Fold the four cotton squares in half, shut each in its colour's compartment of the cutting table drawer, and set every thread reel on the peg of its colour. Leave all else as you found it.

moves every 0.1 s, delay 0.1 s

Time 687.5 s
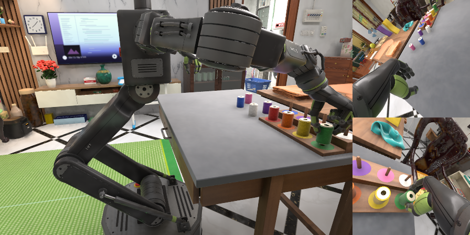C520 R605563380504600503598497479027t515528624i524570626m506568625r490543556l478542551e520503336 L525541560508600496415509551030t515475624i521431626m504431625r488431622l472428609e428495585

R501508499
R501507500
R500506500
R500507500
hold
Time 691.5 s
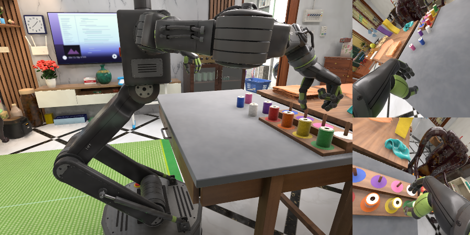C520 R605549400503600502599497489047t514516624i524578625m506578625r490541566l479539560e530503342 L525541560508600496415509551030t515475624i521431626m504431625r488431622l472428609e428495585

R499504549500490501500
R499504550500489501500m500502500
R499503550499489501500
R499501551499488501500t501499500i500501500
R498502549499489500500e524500529
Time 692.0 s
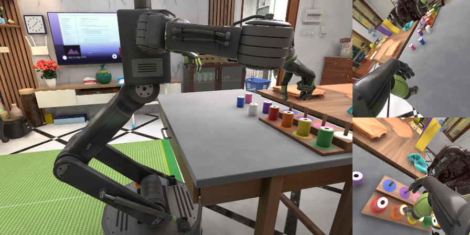C520 R605548428501600501599499510050t515514624i524579625m506580625r490541566l479539560e545505357 L525541560508600496415509551030t515475624i521431626m504431625r488431622l472428609e428495585

R498504547500490500500t500498500i500502500m500501500
R498504546500490501500
R497505547500491501500
R498510548500492500500t500499500
R499517546500494500500e515506537
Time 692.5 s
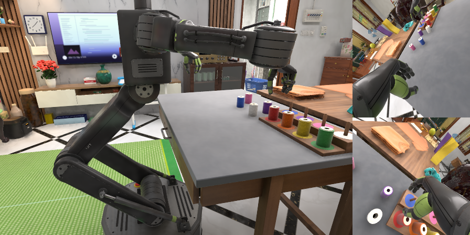C520 R603550455500600500596500528054t515513624i524581625m506581625r490541566l479539560e556507375 L525541560508600496415509551030t515475624i521431626m504431625r488431622l472428609e428495585

R498525534500496500500e509509528
R497531520e504513517
R498529508
R500525500
R501518498
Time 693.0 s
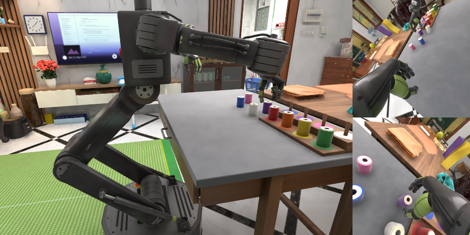C520 R603564466500600500595500531054t515512624i524581625m506581625r490541566l479539560e558513384 L525541560508600496415509551030t515475624i521431626m504431625r488431622l472428609e428496585

R499515498
R499509499
R500505499
R500503499
hold
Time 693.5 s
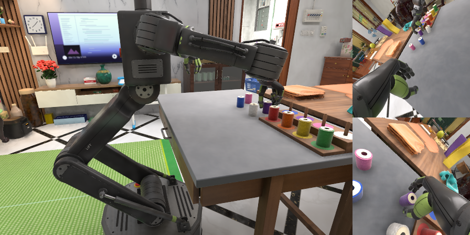C520 R603568466500600500595500531054t515512624i524581625m506581625r490541566l479539560e558516384 L525541560508600496415509551030t515475624i521431626m504431625r488431622l472428609e428496585

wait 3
R500500498
R500499498
R500498498
hold
hold
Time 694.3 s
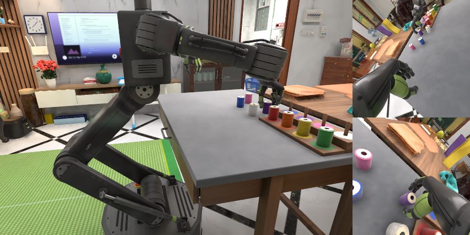C520 R603568466500600500595500531054t515512624i524581625m506581625r490541566l479539560e557516384 L525541560508600496415509551030t515475624i521431626m504431625r488431622l472428609e428496585

hold
R498501500500499500500t500503500i500499500m500499500
R497502500t501508500i499496500m500497500r500500499l500501498
R498502499t500505500i500495500m500496500r500499500l500501500
Rt500504500i500495500m500495500
Ri500499500m500499500r500500501l500500501
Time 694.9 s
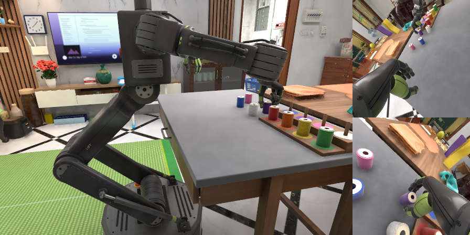C520 R602568466500600500595500532044t515518624i524577625m506577625r490540566l479540559e557516384 L525541560508600496415509551030t515475624i521431626m504431625r488431622l472428609e428496585

Rt500508499i500497500m500497500r500500499l500500499
Rt500502500i500499500m500499500r500501500l500499500
Rt500507499i500496499m500496499r500500498l500500498
Rt500499500i500500501m500499500r500500501l500500501
Rt500506499i500497500m500497500r500500499l500500499
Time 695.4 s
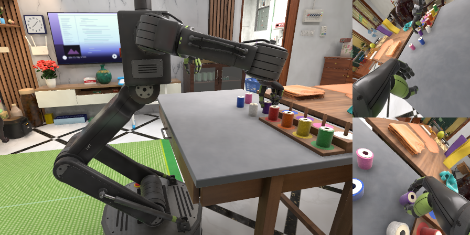C520 R602568466500600500595500532035t515524624i524573625m506574624r490540565l479539558e557516384 L525541560508600496415509551030t515475624i521431626m504431625r488431622l472428609e428496585

Rt500499501i500501501m500500501r500500501l500500501
Rt500507499i500496499m500497499r500500499l500500499
Rt501512498i499494499m500494499r500500497l501500497
Rt500498500i500495500m500496500r500500501l501500501
Rt500499500i500499500m500500501
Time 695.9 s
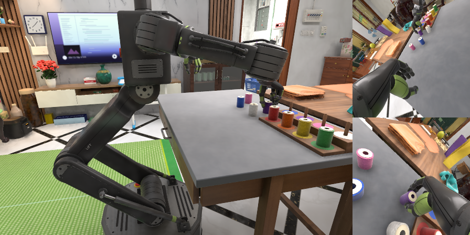C520 R602568466500600500595500532030t515526624i524571625m506571625r490540563l479539557e557516384 L525541560508600496415509551030t515475624i521431626m504431625r488431622l472428609e428496585

Rt500506499i500497499m500497499r500500501l500500501
Rt501516496i499496498m500496498r500500497l500500497
Rt501517496i499494499m500494498r500500497l500500497
Ri499493499m500493498r500500497
Ri499492499r500500497l501501498
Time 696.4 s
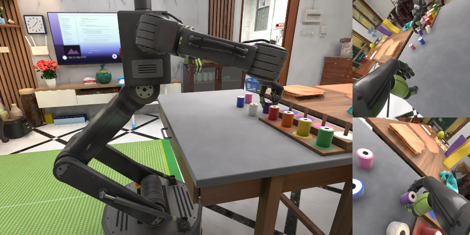C520 R602568466500600500595500532029t515528623i524571625m506571625r490540563l479539557e557516384 L525541560508600496415509551030t515475624i521431626m504431625r488431622l472428609e428496585

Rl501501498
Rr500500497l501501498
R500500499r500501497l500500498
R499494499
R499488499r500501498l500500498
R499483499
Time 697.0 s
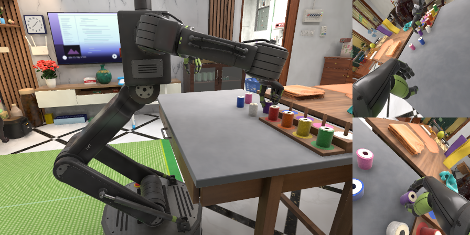C520 R602566466500600500595500532029t515527624i524571625m506571625r490541558l479540553e558515383 L525541560508600496415509551030t515475624i521431626m504431625r488431622l472428609e428496585

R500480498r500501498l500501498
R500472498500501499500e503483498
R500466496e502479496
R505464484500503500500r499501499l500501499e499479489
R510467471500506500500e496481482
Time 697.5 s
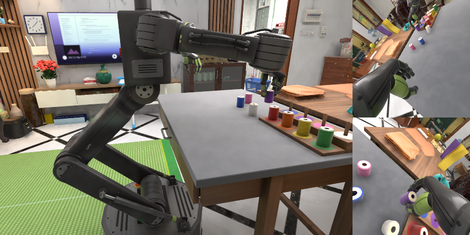C520 R603551464501600500595499531029t515527624i524571625m506571625r490542556l478541551e558506381 L525541560508600496415509551030t515475624i521431626m504431625r488431622l472428609e428495585

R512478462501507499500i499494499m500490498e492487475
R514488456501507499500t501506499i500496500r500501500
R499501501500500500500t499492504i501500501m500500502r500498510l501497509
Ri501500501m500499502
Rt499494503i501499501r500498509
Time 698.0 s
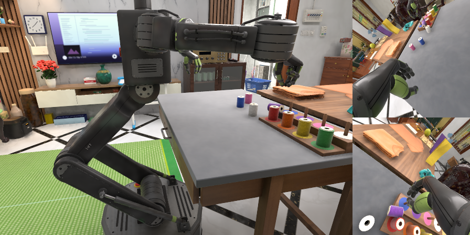C520 R605543454501600501597499524009t516538622i523562624m506563624r490541560l479540555e557503376 L525541559508600496415509551030t515475624i521431626m504431625r488431622l472428609e428495585

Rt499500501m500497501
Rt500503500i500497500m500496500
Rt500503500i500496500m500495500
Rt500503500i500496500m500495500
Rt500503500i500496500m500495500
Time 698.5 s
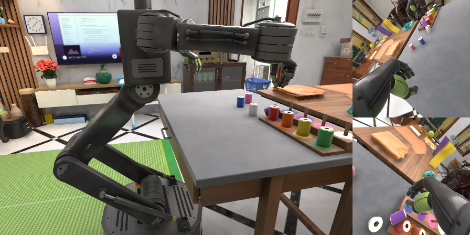C520 R606543455501600500597499524007t515537624i524559625m506558625r490540566l479539559e557504376 L525541560508600496415509551030t515475624i521431626m504431625r488431622l472428609e428495585

Rt500503500i500496500m500495500
Rt500498500i500496500m500495500
R499501499t500492500i500507500m500509500
R496503500500499500500
R493505500t500492500i500510500m500511500
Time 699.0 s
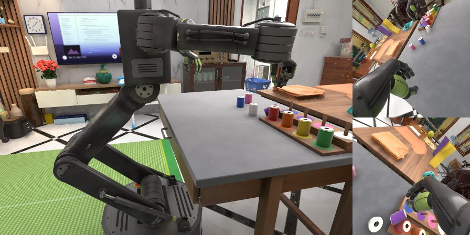C520 R605543455502600500597498524007t515535624i524557625m506557625r490540566l479539559e557504376 L525541560508600496415509551030t515475624i521431626m504431625r488431622l472428609e428495585

R490506500500498500500t500495500i500506500m500506500
R487507500500498500500t500492500i500507500m500507500
R483509501500498501500m500506500
R480512501500497501500t500491500i500508500m500508500
R477513502500496501500t500493500i500507500m500507500e497502495
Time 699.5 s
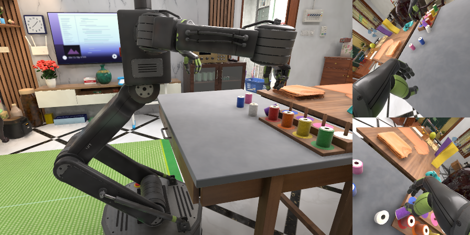C520 R598547456501600500596499528029t515525624i524569625m506569625r490540566l479539559e555506374 L525541560508600496415509551030t515475624i521431626m504431625r488431622l472428609e428495585

R475514503500496501500t500492500i500509500m500508500
R475515504501496500500t500493500i500508500m500507500
R477518503500497500500t500493500i500506500m500507500
R482522501500498501500m500504500
R489525500i500502500
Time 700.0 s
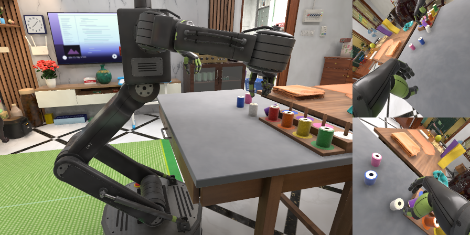C520 R585555458500600500594500534052t515514624i524580625m506580625r490540566l479539559e554511372 L525541560508600496415509551030t515475624i521431626m504431625r488431622l472428609e428494585

R496525499 L500501499
R499523500
R500518500
R500514499e500502500
R500511499
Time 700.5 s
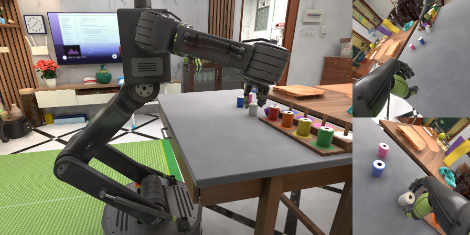C520 R583567458500600501594500535054t515512624i524581625m507581625r490540566l479539559e552516372 L525541560508600496415509551030t515475624i521431626m504431625r488431622l472428609e428495585

R500507499
R500504500
hold
hold
hold
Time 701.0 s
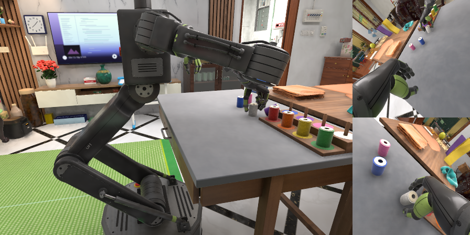C520 R583569458500600500594500535054t515512624i524581625m507581625r490540566l479539559e552517372 L525541560508600496415509551030t515475624i521431626m504431625r488431622l472428609e428495585

R500500499t500503500i500499500m500499500
Rt500507500i500497500m500497499r500500498l500500499
Rt500506500i500495500m500495500r500501500l500500501
R501501499i500495500m500495500r500500501l500500501
Rt500501500i500499500m500500501r500500501l500500501
Rt500505500i500498500m500499500r500500499l500500499
Rt500501500i500499500m500499500r500500499l500500499
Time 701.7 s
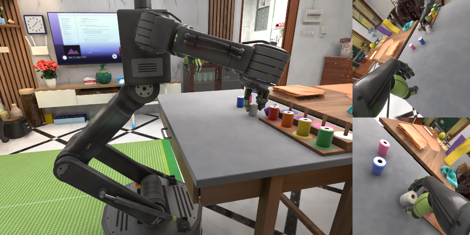C520 R584569458500600501594500535044t515518624i524577625m506577625r490540566l479539560e552517372 L525541560508600496415509551030t515475624i521431626m504431625r488431622l472428609e428495585

Rt500505500i500497500m500496499r500500498l500500498
Rt500498500i500499500m500499500r500500501l500500501
Rt500501500i500497500m500497500l500500501
Rt500503500i500499500r500500501l501500500
Rt500501500i500498500l501500500
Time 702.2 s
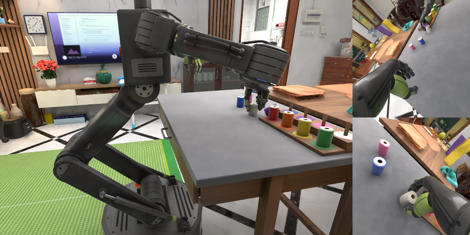C520 R584569458500600501594500535037t515521624i524573625m506573625r490540566l479539560e552517372 L525541560508600496415509551030t515475624i521431626m504431625r488431622l472428609e428495585

Rt500503500m500499500l500500499
Rt500505499i500497499m500497499r500500497l500500498
Rt500507499i499496500m500497499l500500497
Rt500507499m500497499r500500497
Ri500496500m500497500r500500497l501501497
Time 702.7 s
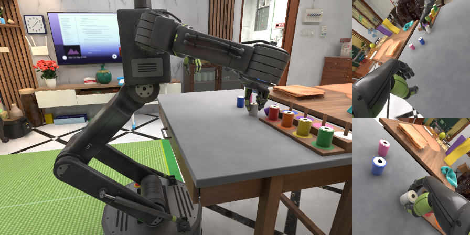C520 R584569458500600501594500535031t515525624i523571625m506571625r490540563l479539557e552517372 L525541560508600496415509551030t515475624i521431626m504431625r488431622l472428609e428495585

Rt501506499i500496499m500496499r500500497
Rt501507499i500495499l501501498
Rm500496499r500500497l500500498
Rl500500498
Rr500501497l500500498
hold
